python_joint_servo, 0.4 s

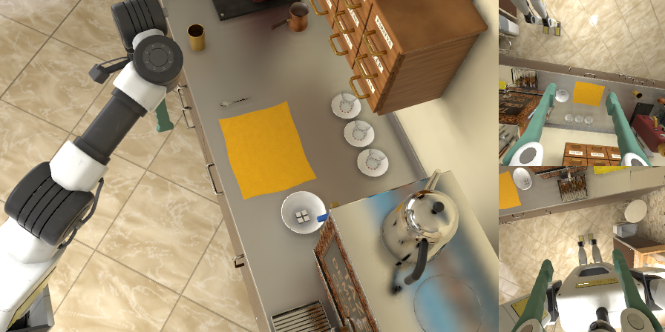R joints 169 -4 -118 61 64 115 -59, 353 33 710, 0 0 -100, 0 -100 0, 124. L joints 163 4 138 54 -59 109 83, 470 566 670, -4 2 -100, 1 100 2, 105. Torso joints 551. Camera 473 -31 1591, 13 39 -91, 95 -31 0
right.servo_j([2.942, -0.064, -2.057, 1.072, 1.109, 2.009, -1.030])
right.gripper.move(0.124)
left.servo_j([2.852, 0.070, 2.405, 0.936, -1.031, 1.904, 1.445])
left.gripper.move(0.105)
torso.move(0.551)

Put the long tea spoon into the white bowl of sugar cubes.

right.servo_j([2.943, -0.063, -2.057, 1.074, 1.109, 2.009, -1.030])
left.servo_j([2.620, 0.145, 2.144, 0.880, -0.756, 1.868, 1.418])
left.gripper.move(0.037)
